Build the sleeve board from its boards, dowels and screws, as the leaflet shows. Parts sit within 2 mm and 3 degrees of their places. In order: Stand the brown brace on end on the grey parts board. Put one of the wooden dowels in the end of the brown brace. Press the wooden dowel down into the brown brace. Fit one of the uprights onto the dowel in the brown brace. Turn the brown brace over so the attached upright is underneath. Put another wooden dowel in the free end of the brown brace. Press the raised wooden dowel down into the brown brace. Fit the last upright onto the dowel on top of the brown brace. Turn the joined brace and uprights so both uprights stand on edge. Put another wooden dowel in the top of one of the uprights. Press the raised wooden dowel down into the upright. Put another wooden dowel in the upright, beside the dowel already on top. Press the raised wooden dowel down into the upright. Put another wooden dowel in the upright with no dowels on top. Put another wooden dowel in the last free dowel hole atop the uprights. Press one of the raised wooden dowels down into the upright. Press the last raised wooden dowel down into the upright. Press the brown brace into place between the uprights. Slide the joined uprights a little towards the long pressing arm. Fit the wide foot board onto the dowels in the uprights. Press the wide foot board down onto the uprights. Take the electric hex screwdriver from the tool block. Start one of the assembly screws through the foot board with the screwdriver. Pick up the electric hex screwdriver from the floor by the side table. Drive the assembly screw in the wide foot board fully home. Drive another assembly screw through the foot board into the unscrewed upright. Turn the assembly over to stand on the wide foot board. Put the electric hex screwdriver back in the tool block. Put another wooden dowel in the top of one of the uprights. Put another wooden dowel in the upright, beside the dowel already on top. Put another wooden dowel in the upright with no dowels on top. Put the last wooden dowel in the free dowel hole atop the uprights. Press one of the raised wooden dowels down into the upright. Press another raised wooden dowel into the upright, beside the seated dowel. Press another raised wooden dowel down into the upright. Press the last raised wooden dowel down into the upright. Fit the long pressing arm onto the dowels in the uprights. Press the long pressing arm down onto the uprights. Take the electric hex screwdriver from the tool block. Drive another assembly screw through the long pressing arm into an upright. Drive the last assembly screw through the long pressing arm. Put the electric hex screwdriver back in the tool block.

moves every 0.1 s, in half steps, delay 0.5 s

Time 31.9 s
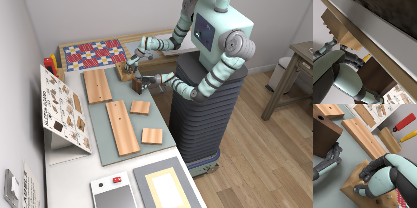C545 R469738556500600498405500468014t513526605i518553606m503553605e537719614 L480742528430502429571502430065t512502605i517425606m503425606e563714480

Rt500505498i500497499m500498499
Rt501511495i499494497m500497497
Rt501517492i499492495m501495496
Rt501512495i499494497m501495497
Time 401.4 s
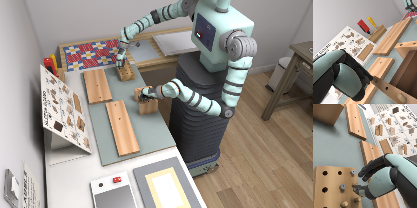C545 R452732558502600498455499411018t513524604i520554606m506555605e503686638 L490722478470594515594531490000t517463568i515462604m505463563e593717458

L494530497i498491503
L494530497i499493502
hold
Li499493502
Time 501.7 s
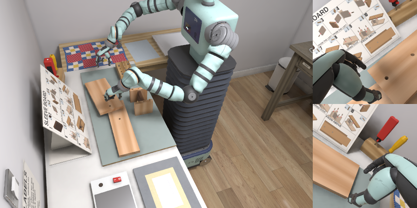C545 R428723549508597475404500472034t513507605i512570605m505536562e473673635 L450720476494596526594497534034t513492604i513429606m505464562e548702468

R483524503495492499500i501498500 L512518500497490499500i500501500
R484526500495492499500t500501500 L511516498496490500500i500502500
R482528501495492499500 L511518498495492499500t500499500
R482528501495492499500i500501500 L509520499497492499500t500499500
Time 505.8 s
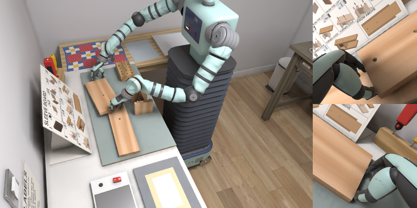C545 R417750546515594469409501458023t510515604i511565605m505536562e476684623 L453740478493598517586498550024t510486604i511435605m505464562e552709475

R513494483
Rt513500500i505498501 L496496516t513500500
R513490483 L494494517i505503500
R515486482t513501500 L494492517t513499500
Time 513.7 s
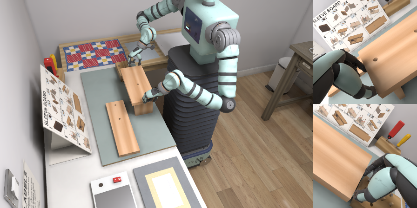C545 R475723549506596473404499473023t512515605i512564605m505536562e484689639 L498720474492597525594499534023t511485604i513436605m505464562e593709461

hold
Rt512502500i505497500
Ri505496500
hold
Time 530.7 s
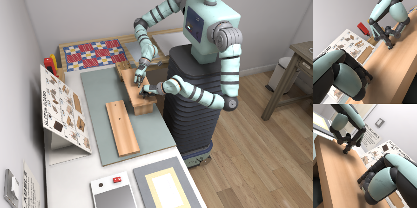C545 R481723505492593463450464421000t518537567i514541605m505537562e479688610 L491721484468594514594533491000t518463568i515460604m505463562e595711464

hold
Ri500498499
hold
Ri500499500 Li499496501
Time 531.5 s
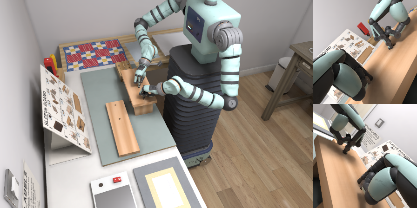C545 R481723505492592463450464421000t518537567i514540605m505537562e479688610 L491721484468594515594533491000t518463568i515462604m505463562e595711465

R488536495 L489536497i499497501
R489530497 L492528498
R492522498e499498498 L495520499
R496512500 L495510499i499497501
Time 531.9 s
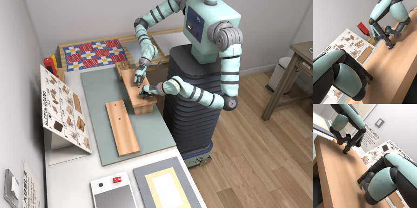C545 R481724505492592463450464421000t518537567i514541605m505537562e479688610 L491721484468594515594533491000t518463568i515461604m505463562e595711465

R499504503 L498502501
R502496503i501497499 L501492502
R503490505i501497498 L504486502
R506486506 L507486505i499500500
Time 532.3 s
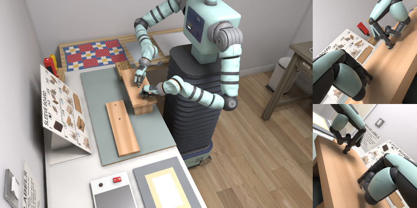C545 R481723505492593463449465421000t518537567i514541605m505537562e478688610 L491721484469594514594533491000t518463568i515460604m505463562e595711465

R511486507i500501500 L513488506i500502500
R516490511i500500501 L519490505
R519496512 L524494502
R519500512 L524498502
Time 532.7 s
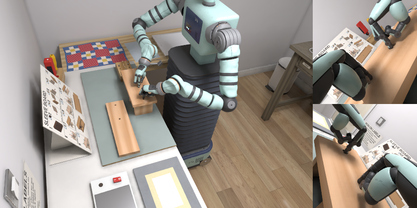C545 R481723505493593465449467421000t518537567i515540605m505537562e478687610 L491720483470594514595531491000t518463568i514458605m505463562e595711464

R519502512i499501500 L522502501
R516504511 L517502502i500501500
R511504510 L514504504
R507504508 L508506502i500501500
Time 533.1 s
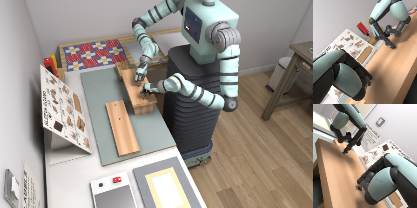C545 R484721507493593465449467421000t518537567i515539604m505537562e478688611 L494718484470594514595531491000t518463568i514460604m505463562e599710464

R503506505 L504508502
R501508502 L501508502
R498508501 L498508501i500499500
R498508501i500502501 L499506503
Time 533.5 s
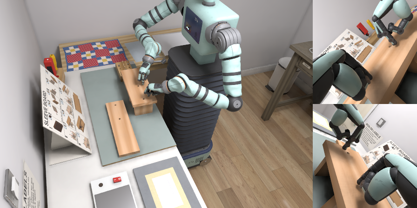C545 R487722509493594465449467421000t518537567i515539604m505537562e480690612 L498718484470594514595531491000t518463568i514460605m505463562e603709464

R498512501 L499506503
R497516499i500502501 L498510501i500499500
R496518498i500501500 L497512499
R495522496 L495516499
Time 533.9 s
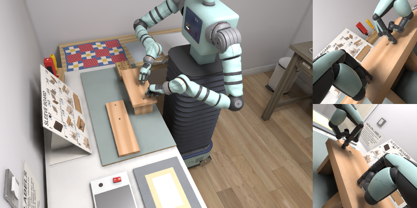C545 R487723509493593465449467421000t518537567i515540604m505537562e480690613 L498720484471594514595531491000t518463568i515460604m505463562e604709465

R494524497 L495518499
R494528497i499502501 L495522499i500499500
R493530495i499503501 L495526499e501510513
R493534495i499502501 L492528498
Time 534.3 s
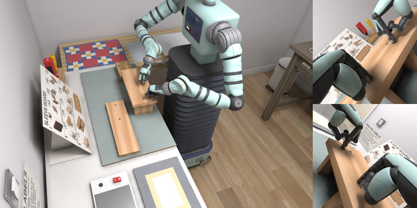C545 R487723509492593464449466421000t518537567i515540604m505537562e480691613 L499721484470594514594532491000t518463568i515461604m505463562e604709465

Ri500501500 L492530498i500499500
R490534494
hold
hold
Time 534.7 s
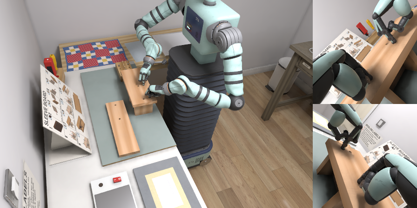C545 R487723509492593464449465421000t518537567i514540604m505537562e480691613 L499721484469594514594533491000t518463568i515460604m505463562e604710466

Ri499502501
Ri499503501
Ri500502501
Ri500499500
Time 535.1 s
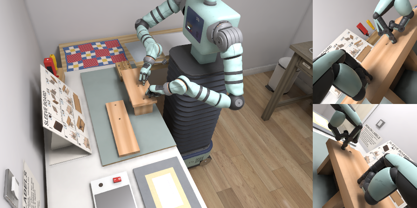C545 R488723510492593463450464421000t518537567i514541605m505537562e480691613 L499721484468594514594533491000t518463568i515461604m505463562e603710466

Ri500501500 Li500498500
R491530493i500500499 L492526498
R493526495i500499500e500500496 L493520500
R494520497i500497499 L496514500
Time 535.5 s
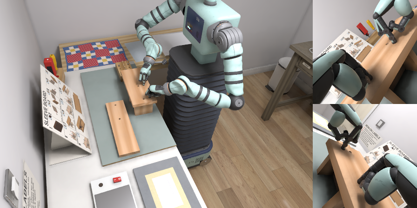C545 R488723510492593463450464421000t518537567i514541605m505537562e480691613 L499721484468594514594533491000t518463568i515461604m505463562e603710466

R497512499i500498500 L499506503
R500506500i500498499 L500500504
R502498503 L501492506i500498500
R502494503i500500499 L501488506
R498490501i500501500 L497486502
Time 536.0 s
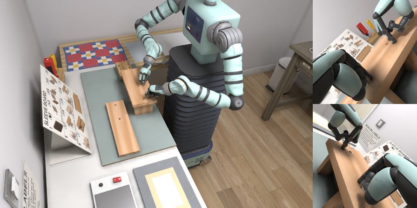C545 R487723509492593464449465421000t518537567i514540604m505537562e480690613 L498721484469594514594532491000t518463568i515461604m505463562e603710466

R486488496 L486486496i500499500
R472490491 L473492490
R461494488 L461496486i499500500
R455498487i500500501 L457496486i499500500
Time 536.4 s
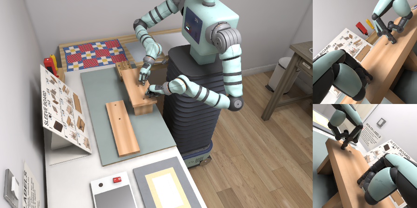C545 R487723509493594465449467421000t518537567i515538603m505537562e479690613 L498720484471594514595531491000t518463568i515461604m505463562e603710465

R460500487 L461498488i500499501
R469500490 L470500492i500498501e469504502
R481502495 L481502495
R493504500 L492504498
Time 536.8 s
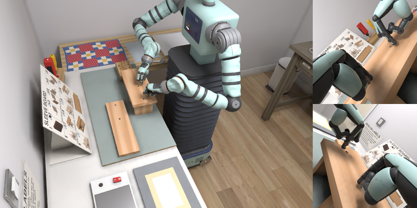C545 R483721508493594465449467421000t518537567i515540604m505537562e477687612 L494718483471594514595531491000t518463568i515462604m505463562e597709462

R498506501 L497506502
R499508503 L498508501
R499508503 L498506501
R499508503i500499500 L499506503
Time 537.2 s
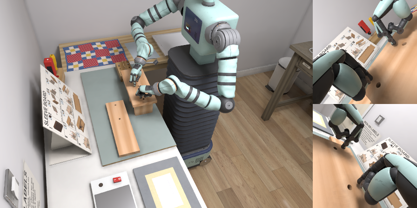C545 R474722504493594465449467421000t518537567i515540605m505537562e476684610 L486719480471595515595531491000t518463568i515460604m505463562e590710462

R498512501 L499508503
R498516501e501500497 L499510503
R497518502 L498514501
R496522500i500501500 L497518502
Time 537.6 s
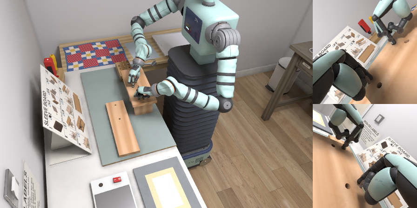C545 R473723504493593465449467421000t518537567i515540605m505537562e476685610 L484721479471594514595531491000t518463568i515460605m505463562e590710462

R496526500 L496522500
R495528499i499500500 L495524499i500501500
R492532498 L493528500
R492534498i500499500 L492530498
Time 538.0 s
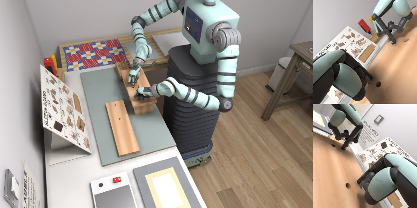C545 R473723504493593464449466421000t518537567i515540605m505537562e476684610 L485721479470594514594532491000t518463568i515459605m505463562e590710463

R492536498 L492532498
L489532497i500503499
R490536494i500496499 L489532497
Li500504499
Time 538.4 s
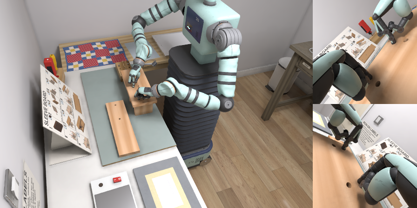C545 R474724505492593464450465421000t518537567i514541605m505537562e476685610 L485721479469594514594533491000t518463568i514458605m505463562e590710463

Ri501495498
hold
Li500504499
Ri501493498
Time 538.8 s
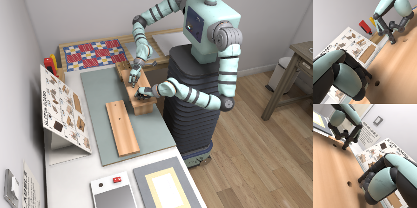C545 R474724505492593463450464421000t518537567i514543605m505537562e477685610 L485721479468594514594533491000t518463568i514458605m505463562e590710463

Ri501491497
R491534496i501493498 L492528498
R494526497 L495522499
R496518500i501495498 L495514499
R498510501 L497506499
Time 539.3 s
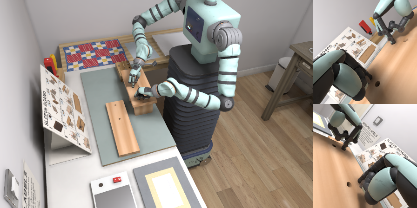C545 R474723505492592463450464421000t518537567i514543605m505537562e476685610 L485721479468594514594533491000t518463568i514459605m505463562e590710463

R499502503 L501498502i501504498
R503494505 L504492502
R504486507i500496499 L506482503
R504478507i500499500 L506474503i500499500
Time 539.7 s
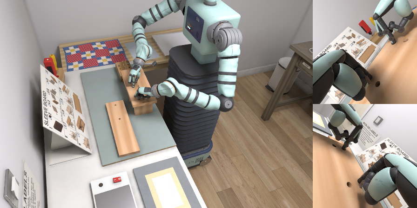C545 R474724505492593464449465421000t518537567i514542605m505537562e476685611 L485721479469594515594532491000t518463568i514459605m505463562e590710462

R503474505i500502501 L505474504i499497502
R501478502 L504478502
R500486500 L501484502
Ri499502501
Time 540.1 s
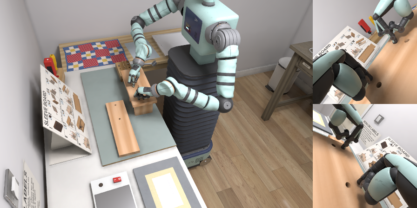C545 R473723505493593465449467421000t518537567i515537603m505537562e476684611 L484720479471594515595531491000t518463568i515463603m505463562e590710461

hold
R502496503
hold
R500494504
